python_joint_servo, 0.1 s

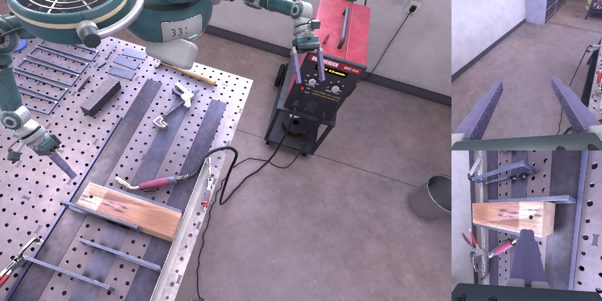R joints 29 92 -94 82 -156 -28 123, 248 -443 165, 57 27 -77, -59 -52 -62, 0. L joints -38 45 51 122 83 -54 160, 337 377 366, 84 -21 -51, -22 -97 4, 80. Torso joints 790. Camera 798 -281 1071, -40 32 -86, 46 88 11
right.servo_j([0.500, 1.610, -1.633, 1.432, -2.725, -0.492, 2.145])
right.gripper.move(0.000)
left.servo_j([-0.658, 0.784, 0.895, 2.137, 1.442, -0.944, 2.791])
left.gripper.move(0.080)
torso.move(0.790)

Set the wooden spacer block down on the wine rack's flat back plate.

right.servo_j([0.503, 1.573, -1.611, 1.316, -2.818, -0.568, 2.198])
